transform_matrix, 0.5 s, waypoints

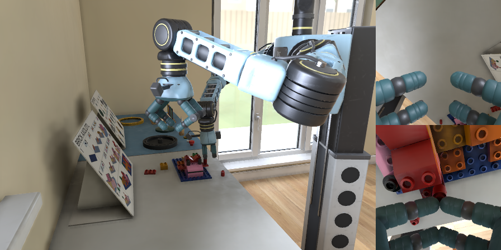R 342 -126 53, -10 -1 -100, 5 -100 0, 0, tips 19 -7 108, 19 9 108, -19 6 107, -19 -5 107. L 423 339 317, 0 1 -100, 94 -34 0, 22, tips 19 19 109, 19 -19 109, -19 -19 109, -19 19 109. Base. Camera 337 970 511, 9 -96 -27, -100 -8 -1
right matrix: 0.994 0.047 -0.095 0.342 0.046 -0.999 -0.009 -0.126 -0.096 0.005 -0.995 0.053; gripper: 0.000; thumb: 0.019 -0.007 0.108; index: 0.019 0.009 0.108; middle: -0.019 0.006 0.107; ring: -0.019 -0.005 0.107
left matrix: 0.337 0.941 0.001 0.423 0.941 -0.337 0.005 0.339 0.005 -0.001 -1.000 0.317; gripper: 0.022; thumb: 0.019 0.019 0.109; index: 0.019 -0.019 0.109; middle: -0.019 -0.019 0.109; ring: -0.019 0.019 0.109
base: 0.000 0.000 0.000

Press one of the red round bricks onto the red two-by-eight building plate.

right matrix: 0.994 0.047 -0.103 0.342 0.048 -0.999 0.007 -0.127 -0.102 -0.012 -0.995 0.062; gripper: 0.004; thumb: 0.019 -0.009 0.109; index: 0.019 0.011 0.109; middle: -0.019 0.008 0.107; ring: -0.019 -0.007 0.107
left matrix: 0.337 0.941 0.001 0.423 0.941 -0.337 0.006 0.339 0.006 -0.001 -1.000 0.318; gripper: 0.021
